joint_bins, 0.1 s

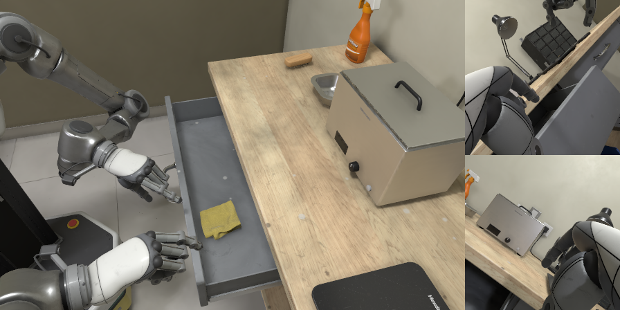R joints 74 46 -72 91 -127 8 -147, 690 66 957, 38 55 -74, 43 61 67, 43, tips 12 10 134, 16 91 136, 7 48 80, -11 43 71. L joints 12 36 -50 137 -35 -86 61, 520 197 857, 56 14 -81, -82 -5 -57, 74, tips 9 10 133, 16 -112 134, 7 -47 80, -11 -43 71. Torso joints 635. Camera 906 -113 1494, -36 59 -72, 85 52 0

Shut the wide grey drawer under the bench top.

128 128 128 128 128 128 128 105 128 128 128 128 128 128 128 128 128 128 128 128 124 121 123 119 107 128 139 181 128 128 128 128 128 128 128 128 128 128 128 128 128
